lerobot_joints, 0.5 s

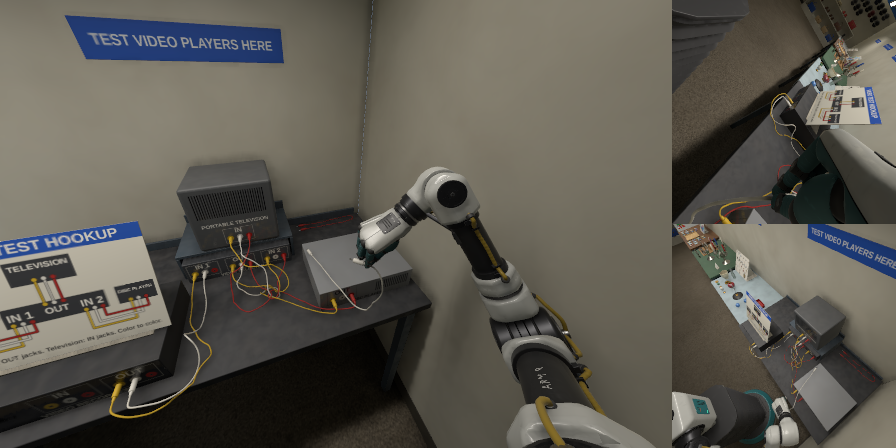R joints 36 50 121 102 -103 -50, 419 -256 318, 27 7 -96, -11 99 4, 0, tips 13 42 124, 17 52 126, 6 45 65, -10 43 58, -22 41 52. Torso joints 367. Base. Head -21 32. Camera 87 -38 688, 77 -31 -56, -37 -93 1
{"j1.pos": 36.0, "j2.pos": 50.1, "j3.pos": 120.7, "j4.pos": 101.9, "j5.pos": -103.4, "j6.pos": -50.1, "grip.pos": 0, "thumb_x.pos": 13.2, "thumb_y.pos": 42.2, "thumb_z.pos": 124.4, "index_x.pos": 16.9, "index_y.pos": 52.2, "index_z.pos": 125.8, "middle_x.pos": 6.3, "middle_y.pos": 44.8, "middle_z.pos": 65.3, "ring_x.pos": -10.0, "ring_y.pos": 42.5, "ring_z.pos": 58.1, "little_x.pos": -21.5, "little_y.pos": 41.4, "little_z.pos": 52.5, "t1.pos": 366.9, "forward.pos": 0.0, "left.pos": 0.0, "turn_left.pos": 0.0, "pan.pos": -21.4, "tilt.pos": 32.3}

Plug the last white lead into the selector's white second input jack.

{"j1.pos": 29.1, "j2.pos": 51.1, "j3.pos": 117.4, "j4.pos": 95.4, "j5.pos": -104.2, "j6.pos": -53.0, "grip.pos": 0, "thumb_x.pos": 15.9, "thumb_y.pos": 50.6, "thumb_z.pos": 121.7, "index_x.pos": 18.2, "index_y.pos": 42.7, "index_z.pos": 122.5, "middle_x.pos": 6.3, "middle_y.pos": 44.3, "middle_z.pos": 65.7, "ring_x.pos": -10.0, "ring_y.pos": 42.6, "ring_z.pos": 58.0, "little_x.pos": -21.3, "little_y.pos": 41.4, "little_z.pos": 52.3, "t1.pos": 366.9, "forward.pos": 0.0, "left.pos": -0.1, "turn_left.pos": 0.0, "pan.pos": -21.4, "tilt.pos": 32.4}
